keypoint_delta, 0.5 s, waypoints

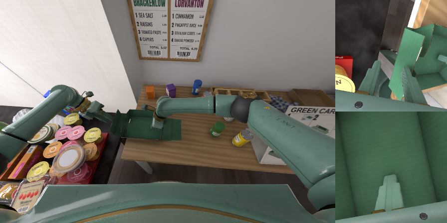R -85 573 308, -37 93 3, 6 0 100, 0. L -323 519 321, 49 87 -3, 87 -49 -5, 36. Base. Head 0 54. Camera 590, 0 81 58, 100 0 0

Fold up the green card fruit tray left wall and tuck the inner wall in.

R500508500501501494502501503 L504522500537458498551479497 B500500500
